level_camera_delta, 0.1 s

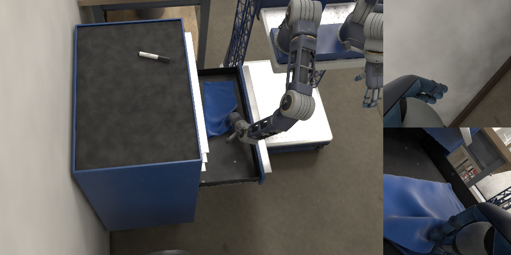R 240 1715 933, -8 96 25, -30 -27 91, 0, tips 11 36 105, 23 42 105, 3 47 108, -11 38 102. L 579 1082 710, 0 100 0, -12 0 99, 81, tips 13 10 103, 18 -89 104, 3 -89 105, -11 -90 102. Camera 1745, 3 88 47, 100 -3 0

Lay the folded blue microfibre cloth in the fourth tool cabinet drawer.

R501503498485497495500t504527488i494489495m501488494r500500500 L500500500500500500500
